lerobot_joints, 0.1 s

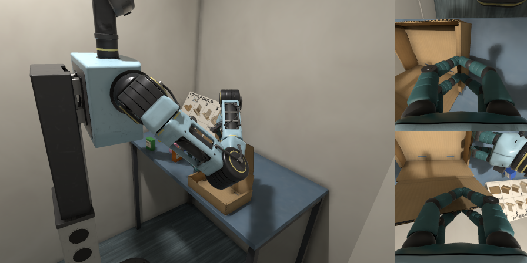R joints 41 31 -44 112 50 -89 -46, 494 -67 1049, 31 33 -89, -22 94 27, 0, tips 19 -3 129, 19 6 131, -19 5 131, -19 -3 131. L joints 27 25 -53 95 49 -71 -36, 431 21 866, 8 -42 -91, -10 90 -42, 0, tips 19 2 129, 19 -7 130, -19 -6 130, -19 3 129. Torso joints 811. Base. Camera -121 -760 1457, 51 76 -39, 84 -54 6
{"right_j1.pos": 41.1, "right_j2.pos": 30.6, "right_j3.pos": -43.8, "right_j4.pos": 112.3, "right_j5.pos": 50.1, "right_j6.pos": -89.5, "right_j7.pos": -45.5, "right_grip.pos": 0, "right_thumb_x.pos": 18.6, "right_thumb_y.pos": -2.8, "right_thumb_z.pos": 129.2, "right_index_x.pos": 18.6, "right_index_y.pos": 5.9, "right_index_z.pos": 130.9, "right_middle_x.pos": -18.6, "right_middle_y.pos": 5.4, "right_middle_z.pos": 130.6, "right_ring_x.pos": -18.6, "right_ring_y.pos": -3.5, "right_ring_z.pos": 130.6, "left_j1.pos": 26.8, "left_j2.pos": 25.3, "left_j3.pos": -53.0, "left_j4.pos": 95.2, "left_j5.pos": 49.1, "left_j6.pos": -70.8, "left_j7.pos": -36.0, "left_grip.pos": 0, "left_thumb_x.pos": 18.5, "left_thumb_y.pos": 1.9, "left_thumb_z.pos": 129.1, "left_index_x.pos": 18.6, "left_index_y.pos": -7.4, "left_index_z.pos": 130.3, "left_middle_x.pos": -18.6, "left_middle_y.pos": -6.1, "left_middle_z.pos": 129.8, "left_ring_x.pos": -18.6, "left_ring_y.pos": 3.5, "left_ring_z.pos": 129.0, "t1.pos": 811.0, "forward.pos": 0.0, "left.pos": 0.0, "turn_left.pos": 0.0}

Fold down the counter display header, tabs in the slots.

{"right_j1.pos": 36.1, "right_j2.pos": 34.5, "right_j3.pos": -43.4, "right_j4.pos": 121.5, "right_j5.pos": 51.4, "right_j6.pos": -92.2, "right_j7.pos": -40.5, "right_grip.pos": 0, "right_thumb_x.pos": 18.0, "right_thumb_y.pos": 25.8, "right_thumb_z.pos": 107.3, "right_index_x.pos": 18.6, "right_index_y.pos": -36.8, "right_index_z.pos": 90.1, "right_middle_x.pos": -18.6, "right_middle_y.pos": -36.9, "right_middle_z.pos": 90.7, "right_ring_x.pos": -18.6, "right_ring_y.pos": 38.5, "right_ring_z.pos": 89.9, "left_j1.pos": 25.0, "left_j2.pos": 26.4, "left_j3.pos": -52.2, "left_j4.pos": 95.0, "left_j5.pos": 50.3, "left_j6.pos": -67.2, "left_j7.pos": -38.3, "left_grip.pos": 0, "left_thumb_x.pos": 18.5, "left_thumb_y.pos": -19.4, "left_thumb_z.pos": 114.8, "left_index_x.pos": 18.6, "left_index_y.pos": 27.6, "left_index_z.pos": 105.3, "left_middle_x.pos": -18.6, "left_middle_y.pos": 25.9, "left_middle_z.pos": 106.3, "left_ring_x.pos": -18.6, "left_ring_y.pos": -26.5, "left_ring_z.pos": 106.6, "t1.pos": 810.3, "forward.pos": -0.1, "left.pos": -0.1, "turn_left.pos": 0.0}
